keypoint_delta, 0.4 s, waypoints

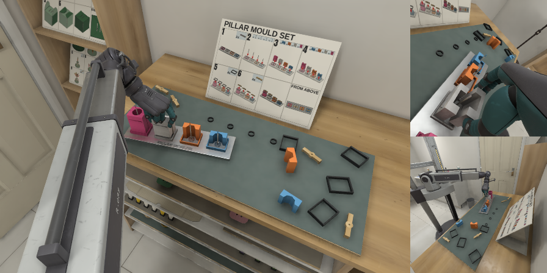R -156 600 620, 0 100 0, 96 0 -27, 51, tips 15 13 122, 23 79 123, 6 79 123, -8 29 64, -17 31 56. Base. Camera 710, -2 74 67, 100 3 0

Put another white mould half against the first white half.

R501505505513500497485500505t500518496i499489499m500489498r500500499l501500502 B500500500
